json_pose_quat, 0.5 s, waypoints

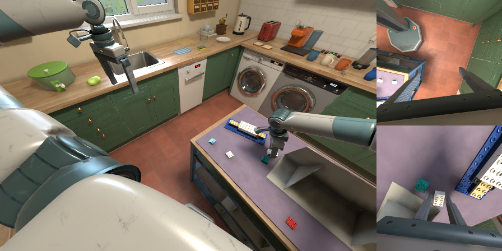R 644 -196 892, 7 -33 -94, 98 21 0, 44. L 400 543 1204, 0 0 -100, 0 100 0, 128. Base. Camera 121 41 1530, 54 32 -78, 51 -86 0
{"right": {"position": [0.644, -0.196, 0.892], "rotation": [0.134, 0.618, 0.767, -0.107], "gripper": 0.044}, "left": {"position": [0.400, 0.543, 1.204], "rotation": [0.001, 0.001, -1.000, 0.001], "gripper": 0.128}, "base": [0.000, 0.000, 0.000]}

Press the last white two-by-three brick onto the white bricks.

{"right": {"position": [0.644, -0.196, 0.890], "rotation": [0.135, 0.618, 0.767, -0.106], "gripper": 0.004}, "left": {"rotation": [0.001, 0.001, -1.000, 0.000]}}
